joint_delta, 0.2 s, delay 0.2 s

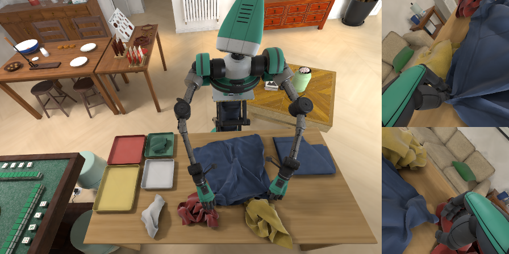R joints 78 28 -95 44 102 -26 -18, 708 -197 49, 13 6 -99, 89 43 14, 30, tips 15 25 124, 21 69 125, 4 69 125, -13 69 122, -27 71 109. L joints 67 28 -76 54 79 -37 -14, 661 140 26, 4 -3 -100, -82 57 -5, 0, tips 13 -50 123, 22 -55 127, 3 -59 124, -12 -50 118, -26 -53 107. Torso joints 284. Base. Camera 1006 -200 1108, -61 -8 -79, -1 100 -9

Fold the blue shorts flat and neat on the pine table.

R501500504497503496494499t500500500i500500500m500500500r500499500l499500500 L500500500500500500499500t507470482i497525489m501512494r500500500l500500500 B500500500
